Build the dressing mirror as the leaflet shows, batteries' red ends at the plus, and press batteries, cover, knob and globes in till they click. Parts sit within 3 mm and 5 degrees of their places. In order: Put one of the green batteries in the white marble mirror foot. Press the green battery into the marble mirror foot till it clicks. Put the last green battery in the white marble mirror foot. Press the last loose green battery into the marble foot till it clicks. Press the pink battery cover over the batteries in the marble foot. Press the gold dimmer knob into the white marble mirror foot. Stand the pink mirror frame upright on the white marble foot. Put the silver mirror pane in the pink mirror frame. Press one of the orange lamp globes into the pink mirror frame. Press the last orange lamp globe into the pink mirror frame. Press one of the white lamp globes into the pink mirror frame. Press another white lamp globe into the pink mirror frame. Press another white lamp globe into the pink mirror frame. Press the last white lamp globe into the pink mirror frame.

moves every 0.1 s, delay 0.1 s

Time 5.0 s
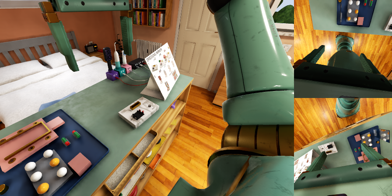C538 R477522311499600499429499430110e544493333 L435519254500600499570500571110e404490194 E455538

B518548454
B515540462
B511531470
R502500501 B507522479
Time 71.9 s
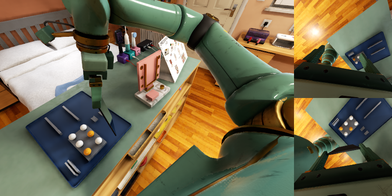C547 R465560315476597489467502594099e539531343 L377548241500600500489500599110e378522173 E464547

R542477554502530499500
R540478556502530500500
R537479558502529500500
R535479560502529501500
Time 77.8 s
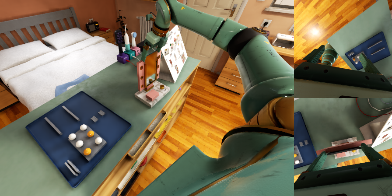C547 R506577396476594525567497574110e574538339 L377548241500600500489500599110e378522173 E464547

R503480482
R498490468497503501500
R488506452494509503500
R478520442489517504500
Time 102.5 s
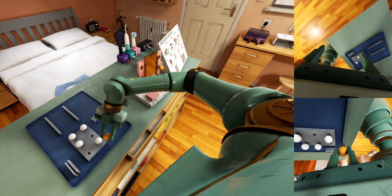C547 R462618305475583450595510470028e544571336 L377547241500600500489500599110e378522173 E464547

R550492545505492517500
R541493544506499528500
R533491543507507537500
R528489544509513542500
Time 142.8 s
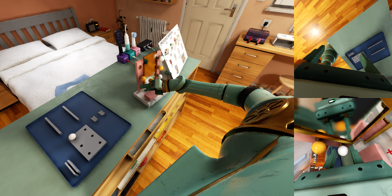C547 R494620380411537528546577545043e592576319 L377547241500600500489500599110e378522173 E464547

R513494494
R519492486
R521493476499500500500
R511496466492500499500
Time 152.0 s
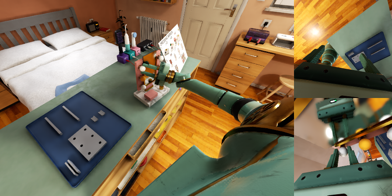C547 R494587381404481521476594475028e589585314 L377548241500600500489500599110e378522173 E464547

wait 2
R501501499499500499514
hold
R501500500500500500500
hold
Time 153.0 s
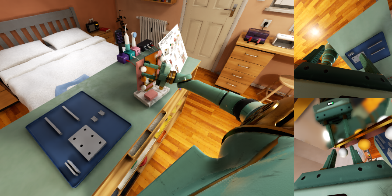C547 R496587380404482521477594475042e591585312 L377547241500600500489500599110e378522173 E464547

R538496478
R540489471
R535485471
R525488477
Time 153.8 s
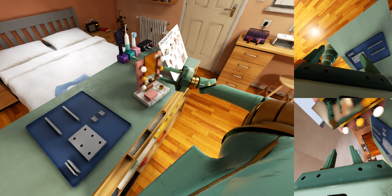C547 R517582365404482521477594475042e610575297 L377547241500600500489500599110e378522173 E464547

hold
hold
hold
hold
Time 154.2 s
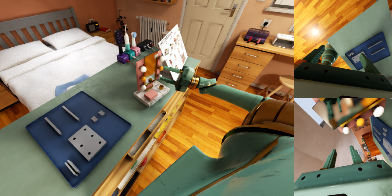C547 R517582365404482521477594475042e610576297 L377547241500600500489500599110e378522173 E464547

hold
hold
hold
hold
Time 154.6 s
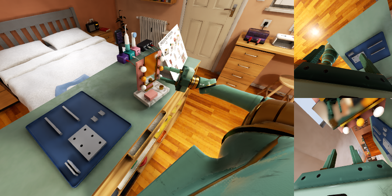C547 R517582365404482521477594475042e610576297 L377547241500600500489500599110e378522173 E464547

done
